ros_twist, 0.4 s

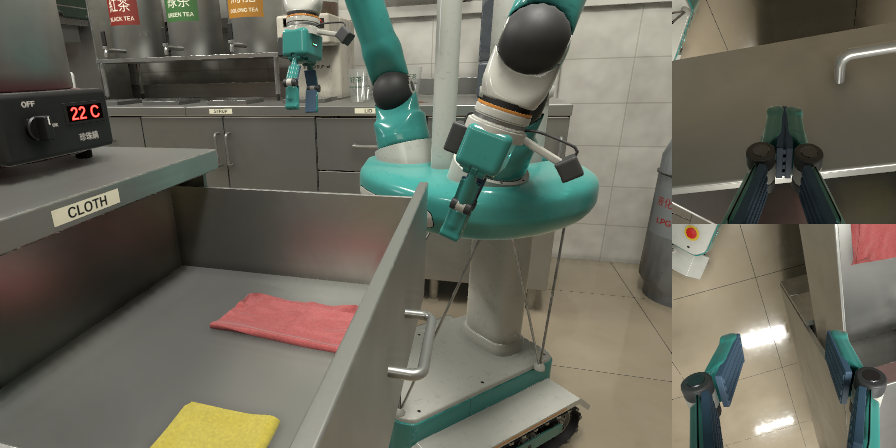R 403 -20 924, 12 12 -98, 81 56 17, 60. L 388 396 792, 21 -23 -95, 83 55 6, 0. Camera 780 811 990, -45 -83 -32, -88 48 -3

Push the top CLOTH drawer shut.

right_twist: {linear: {x: 0.000, y: 0.000, z: 0.000}, angular: {x: 0.00, y: 0.00, z: 0.00}}
right_gripper: {position: 0.060}
left_twist: {linear: {x: 0.044, y: -0.038, z: -0.062}, angular: {x: -0.07, y: -0.02, z: 0.11}}
left_gripper: {position: 0.000}
